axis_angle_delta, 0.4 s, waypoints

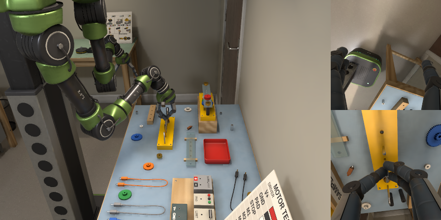R 374 182 103, -5 3 -100, -100 0 5, 0, tips 0 -6 145, 12 4 145, -12 9 146. L 80 642 115, -1 -1 -100, 94 33 -1, 126, tips 0 75 145, 12 -74 147, -12 -74 147. Base. Camera 499 -1005 851, -9 85 -51, 100 7 -5

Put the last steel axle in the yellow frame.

right position: 0.1 0.1 -0.3; rotation: -0.51 0.86 -0.01 0.6; gripper: 0.0; thumb: 0.0 0.5 -0.2; index: 0.0 -0.1 -0.1; middle: 0.0 -0.7 -0.3
left position: 0.0 0.0 0.0
base: 0.0 0.0 0.0
